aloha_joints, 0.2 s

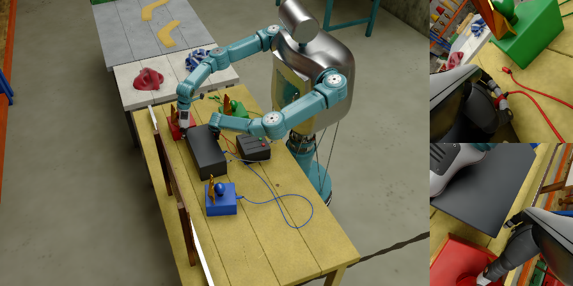R joints 90 8 -81 46 72 -75 -34, 646 -124 915, 4 -53 -85, 39 79 -47, 72, tips 15 -12 123, 15 105 124, 6 44 74. L joints 84 7 -98 63 111 -50 -58, 501 -64 830, 3 -1 -100, 19 98 0, 2, tips 19 -34 106, 19 -58 107, 6 -45 63. Torso joints 282. Base. Camera 1010 1196 2159, -26 -65 -71, -91 42 -6
[1.462, 0.124, -1.702, 1.104, 1.945, -0.864, -1.012, 0.02, 0.019, -0.034, 0.106, 0.019, -0.058, 0.107, 0.006, -0.045, 0.063, 1.573, 0.140, -1.421, 0.799, 1.253, -1.312, -0.595, 0.75, 0.015, -0.012, 0.123, 0.015, 0.105, 0.124, 0.006, 0.044, 0.074, 0.282, 0.000, 0.000, 0.000]

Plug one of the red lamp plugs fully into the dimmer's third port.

[1.474, 0.159, -1.727, 1.186, 1.887, -0.785, -0.954, 0.00, 0.019, -0.036, 0.105, 0.020, -0.056, 0.106, 0.006, -0.045, 0.063, 1.571, 0.133, -1.420, 0.783, 1.253, -1.307, -0.604, 0.75, 0.015, -0.012, 0.123, 0.015, 0.105, 0.123, 0.006, 0.044, 0.074, 0.282, 0.000, 0.000, 0.000]
